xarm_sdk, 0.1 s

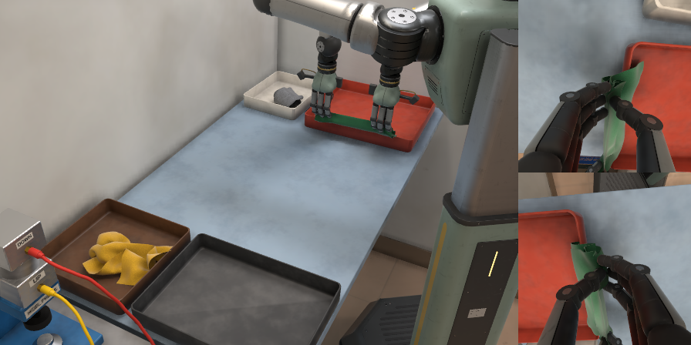R 351 129 98, 0 1 -100, -82 58 0, 0, tips 0 -7 146, 23 -1 144, 0 10 149, -23 1 146. L 467 292 98, 0 0 -100, 81 -58 0, 3, tips 0 16 145, 23 0 146, 0 -4 148, -23 0 146. Base. Camera -1071 699 933, 82 -10 -56, -12 -99 0
right.set_servo_cartesian([350.7, 128.8, 97.9, 179.9, 0.3, -125.2])
right.set_gripper_position(0)
right.move_thumb(0.0, -6.6, 146.2)
right.move_index(23.0, -0.9, 144.4)
right.move_middle(0.0, 9.9, 148.5)
right.move_ring(-23.0, 0.5, 146.3)
left.set_servo_cartesian([466.6, 292.3, 98.1, 180.0, -0.1, 54.4])
left.set_gripper_position(18)
left.move_thumb(0.0, 16.3, 145.2)
left.move_index(23.0, -0.3, 145.9)
left.move_middle(0.0, -4.0, 148.2)
left.move_ring(-23.0, 0.3, 146.2)
base.move(0.0, 0.0, 0.0)

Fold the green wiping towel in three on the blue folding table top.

right.set_servo_cartesian([345.9, 131.5, 97.1, 179.9, 0.3, -125.3])
right.set_gripper_position(2)
right.move_thumb(0.0, 7.5, 139.6)
right.move_index(23.0, -1.2, 144.3)
right.move_middle(0.0, -1.5, 144.3)
right.move_ring(-23.0, -4.4, 143.6)
left.set_servo_cartesian([461.9, 296.0, 97.0, 180.1, -0.1, 54.4])
left.set_gripper_position(0)
left.move_thumb(0.0, 11.1, 143.8)
left.move_index(23.0, 0.4, 145.7)
left.move_middle(0.0, 2.6, 144.9)
left.move_ring(-23.0, 2.5, 145.1)
